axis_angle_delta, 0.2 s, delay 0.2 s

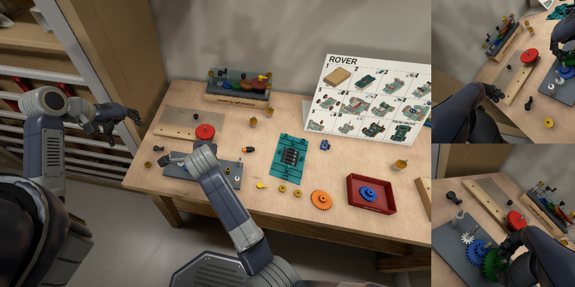R 436 139 59, 1 0 -100, 97 24 1, 17, tips 14 31 123, 23 63 125, 5 64 124, -10 43 56, -22 42 51. L 438 387 163, 0 0 -100, -90 43 0, 90, tips 15 6 124, 24 -99 125, 7 -99 125, -10 -40 66, -21 -39 59. Base. Head 12 55. Camera 101 16 685, 56 12 -82, 21 -98 0

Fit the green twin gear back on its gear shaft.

right position: -0.1 -0.1 0.2; rotation: -0.19 0.24 0.95 1.6; gripper: 0.3; thumb: 0.2 1.6 -0.5; index: -0.1 -0.7 -0.2; middle: 0.0 -0.8 -0.3; ring: 0.0 0.0 0.0; little: 0.1 -0.1 0.1
left position: 0.1 0.1 0.0; gripper: 9.0; thumb: 0.0 0.0 0.0; index: 0.0 -0.1 0.0; middle: 0.0 0.0 0.0; ring: 0.0 0.0 0.0; little: 0.0 -0.1 -0.1
base: 0.0 0.0 0.0
head: -0.1 -0.1
